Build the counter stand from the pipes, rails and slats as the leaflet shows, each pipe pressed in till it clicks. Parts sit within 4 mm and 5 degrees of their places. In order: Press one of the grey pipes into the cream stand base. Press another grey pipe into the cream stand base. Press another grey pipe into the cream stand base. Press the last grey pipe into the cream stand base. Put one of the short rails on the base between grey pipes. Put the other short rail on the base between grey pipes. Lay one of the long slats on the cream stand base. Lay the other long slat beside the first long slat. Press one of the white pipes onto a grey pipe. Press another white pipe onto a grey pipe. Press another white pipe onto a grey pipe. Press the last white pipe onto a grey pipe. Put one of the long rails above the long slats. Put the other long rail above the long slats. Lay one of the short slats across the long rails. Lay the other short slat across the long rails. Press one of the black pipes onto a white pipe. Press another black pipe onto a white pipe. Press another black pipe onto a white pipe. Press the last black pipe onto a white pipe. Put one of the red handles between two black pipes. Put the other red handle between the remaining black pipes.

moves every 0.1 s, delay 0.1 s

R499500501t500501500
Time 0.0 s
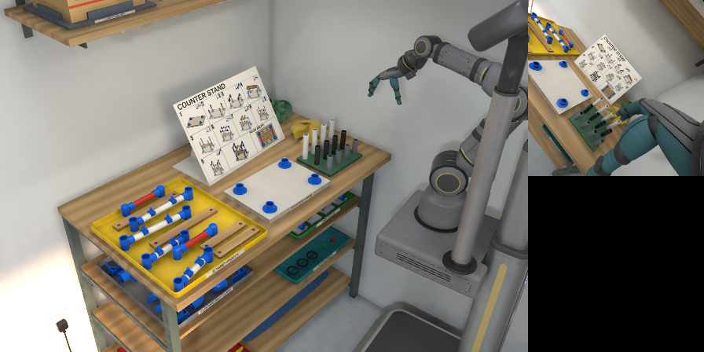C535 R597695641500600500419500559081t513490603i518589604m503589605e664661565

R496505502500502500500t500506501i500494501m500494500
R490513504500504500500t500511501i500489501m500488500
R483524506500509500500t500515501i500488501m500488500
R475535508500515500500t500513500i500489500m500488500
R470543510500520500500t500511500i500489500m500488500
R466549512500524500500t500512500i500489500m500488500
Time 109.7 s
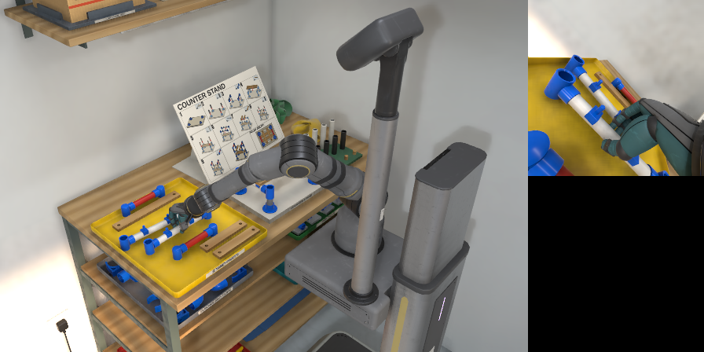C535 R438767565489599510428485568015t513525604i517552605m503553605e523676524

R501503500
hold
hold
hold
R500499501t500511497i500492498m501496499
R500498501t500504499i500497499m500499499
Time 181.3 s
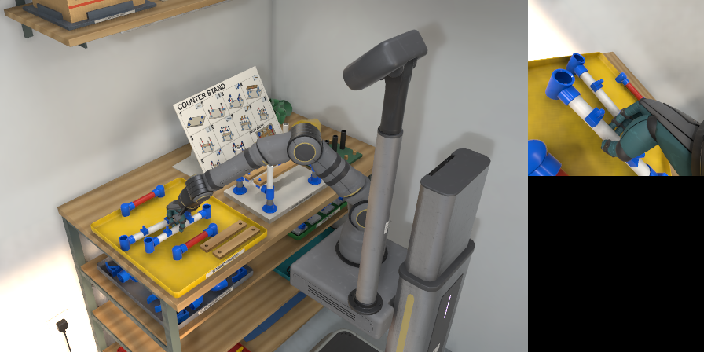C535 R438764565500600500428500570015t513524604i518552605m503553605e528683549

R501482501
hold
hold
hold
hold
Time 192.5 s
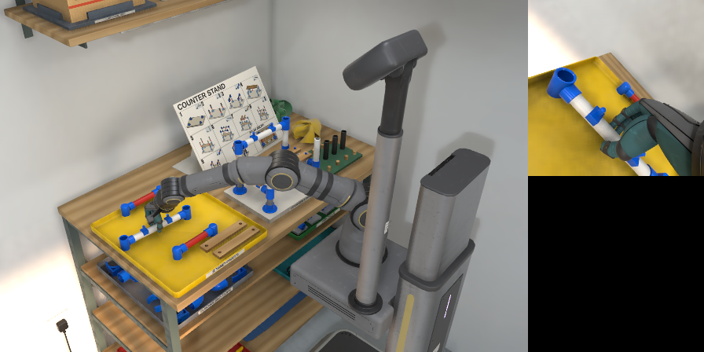C535 R420769569500600501433500575018t513523605i518554606m503554606e514700545

Rt500501500i500499500m500498500
Rt501507498i500496498m500498499
Rt501514496i500493497m501497498
Rt502518494i499490496m501495497
hold
R501498501i499489497m500494498
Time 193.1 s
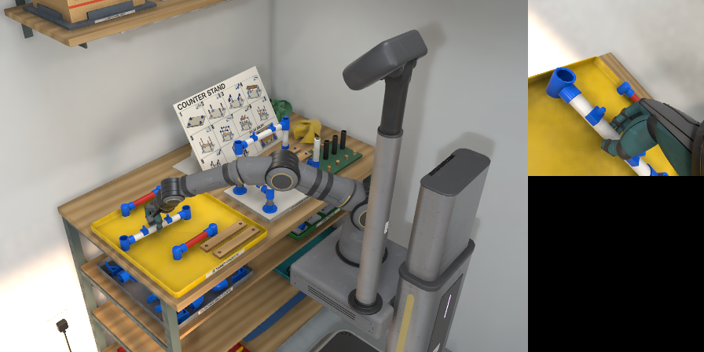C535 R420769569500600501433500575014t513525604i517552605m504552605e514700545

R501492501i500489496
R502483501t501516495m500494498
R502473502
R502467503
R501472503
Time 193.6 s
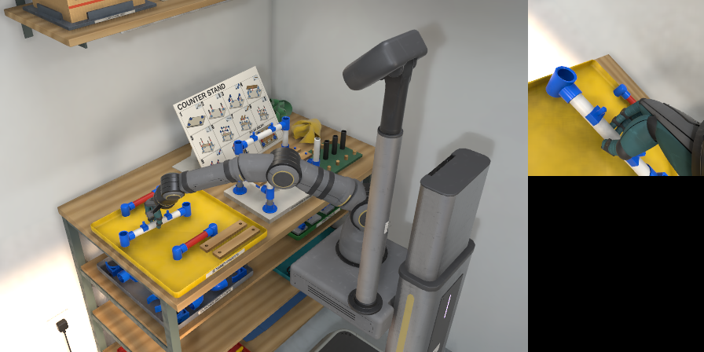C535 R420764570500600501433500575014t513525604i518552605m504552605e515699545

R501482502
hold
hold
hold
hold
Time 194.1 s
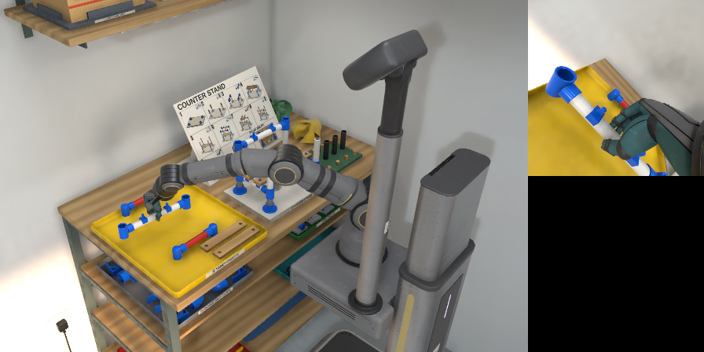C535 R420759570500600501433500575014t513525604i518552605m504552605e516697546

R506488502
R513478505
R528469510
R542466516
R554468521500499500500
R561472524
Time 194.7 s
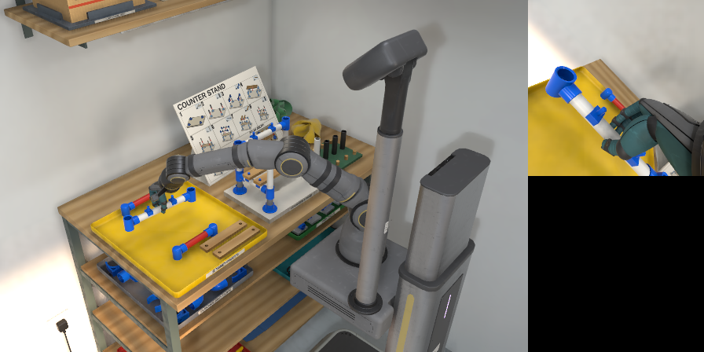C535 R428750573500600501433499575014t513525604i518552605m504552605e526684546

R565475526501499500500
R567477528
R567476528501499499500
R568475529
R568474529500499499500
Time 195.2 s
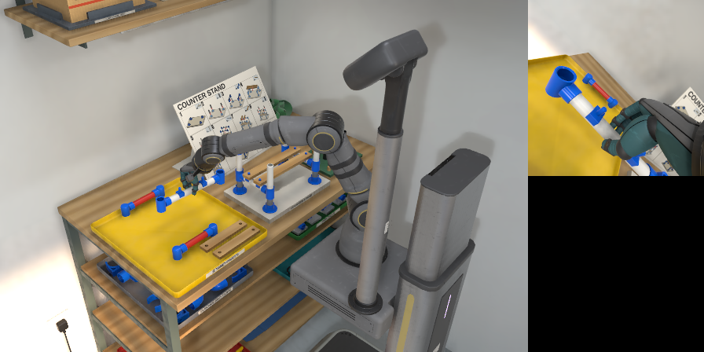C535 R450742582499600502432498574014t513525604i518552605m504552605e543672548

R569473528500499499500
R569474529
R569475529501499499500
R570475529
R570474528501499500500
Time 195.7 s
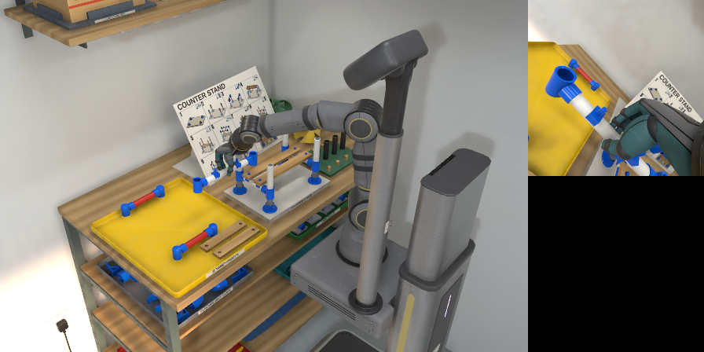C535 R476732593499600502431498573014t513525604i518551605m504552605e567665548

R571473527500499500500
R570473525e560510494
R570474525500499499500t503516495i499490497
R569476525500499499500
R566482526501499499500
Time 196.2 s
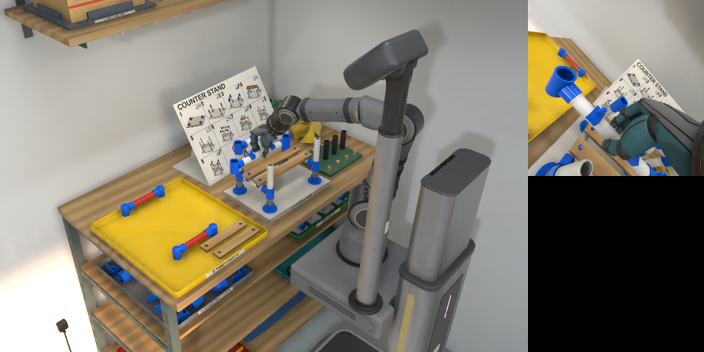C535 R505721604499600503430497572014t513525604i518552605m504552605e594668545

R561489525
R548501520500499499500
R534511514500499499500
R519513508
hold
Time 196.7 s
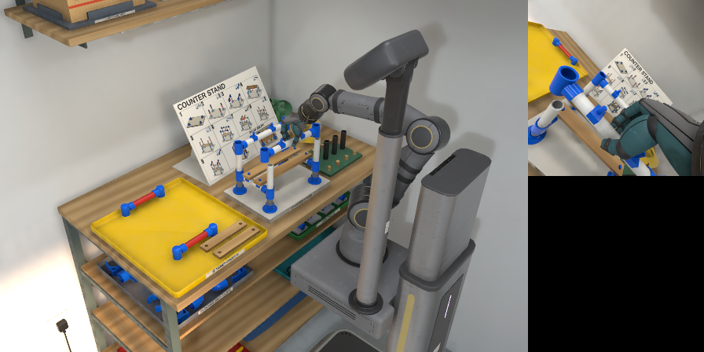C535 R524719612499600504429497571014t514525604i518552605m504552605e604673543

hold
hold
hold
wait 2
Rt500516495
R499500501
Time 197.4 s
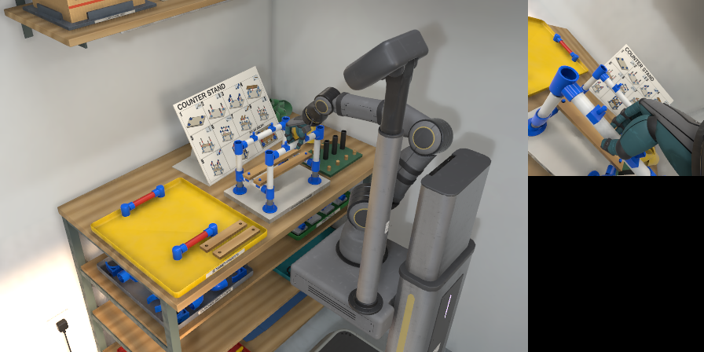C535 R526721613500600504429497570014t514525604i518552605m504552605e605674543

hold
hold
hold
R500500504500499501500
R500501506500497502500
R500504506
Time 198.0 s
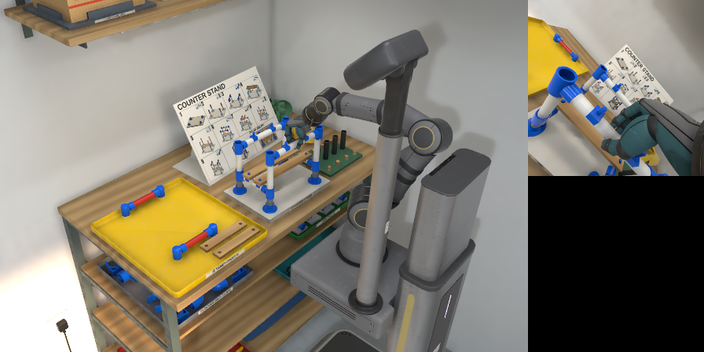C535 R526721613499600504429497570014t513525604i518552605m504552605e605673543

R500506505
R500507503
R500507502
R500506501
R500506500
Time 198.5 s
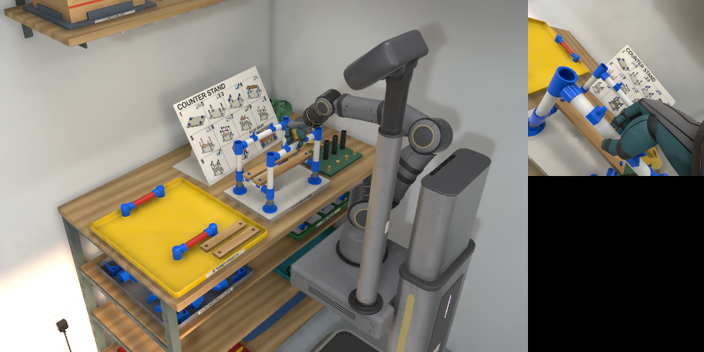C535 R526724614498600504427495569014t513525604i518552605m504552605e606674544

hold
R499503500499500500500
R499501501
hold
R500500501
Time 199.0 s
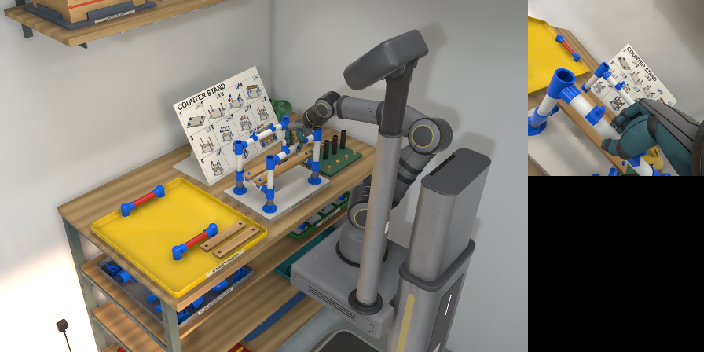C535 R526725614498600504427496569014t513525604i518552605m504552605e605674544

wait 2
R500502501
R499504501
R499506501
R498507501
R498507501
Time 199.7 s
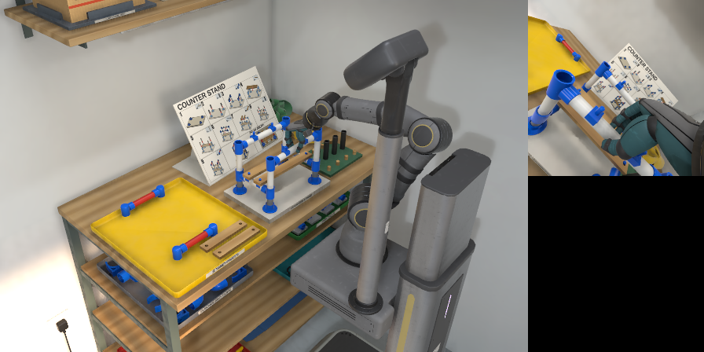C535 R526726614498600503427496569014t513525604i518552605m504552605e605673544

R499506501
hold
hold
R499501501
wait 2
Rt501512496i500492497m500495498
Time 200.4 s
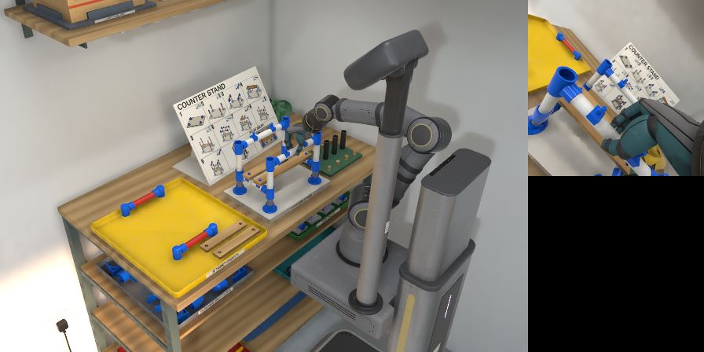C535 R525728614498600503427496569017t513523605i518552605m504553605e605673545

Rt500504499i500497499m500498499
R499500501t500499500i500501500m500501500
R500499502t500499500i500502500m500502500
R500498501t500499500i500502500m500502500
R500496501t500498500i500503500m500503500
R498488500t500495500i500506500m500506500e503502502
R494480497t500488500i500511500m500511500
R485473488t500490500i500511500m500510500
R474472478t500494500m500507500
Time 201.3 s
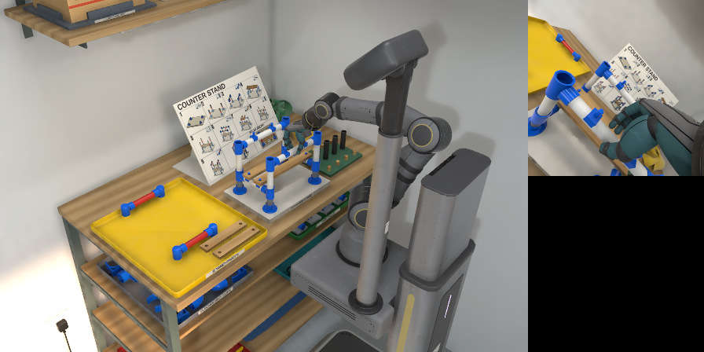C535 R525724614498600504427496569033t513516605i518561605m504561605e605673545

R461474466i500503500
R452480458499500499500
R448489454
R447500453
R450513455499499500500
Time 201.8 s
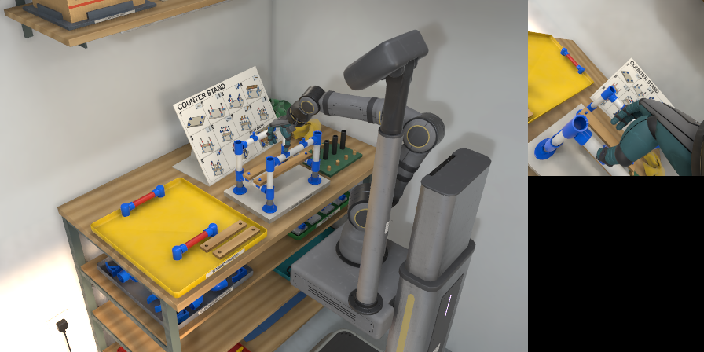C535 R509716600499600503428497569041t513512605i518566605m504566605e598670544

R452524458499499500500
R455534461
R456541463
R459547465498499500500
R461551466
